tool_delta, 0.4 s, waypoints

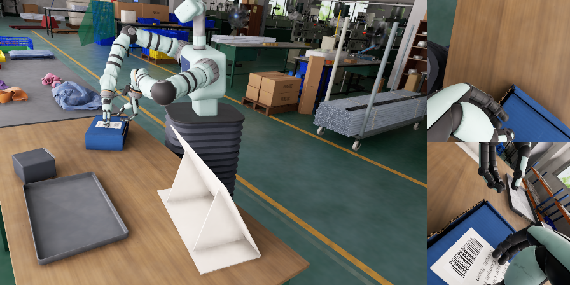R -455 572 1420, 0 100 -2, 10 -2 -99, 37, tips 9 13 104, 18 62 105, 3 62 105. L -375 509 1347, -80 59 -6, -59 -80 -4, 10, tips 13 -28 104, 18 -51 105, 3 -51 105. Base. Camera 1462, 4 40 91, 100 -10 0

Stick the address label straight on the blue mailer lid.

R514499506499501500503t508499501i501501500m500501500 L500500500500500500501t501500500i500500500m500500500 B500500500
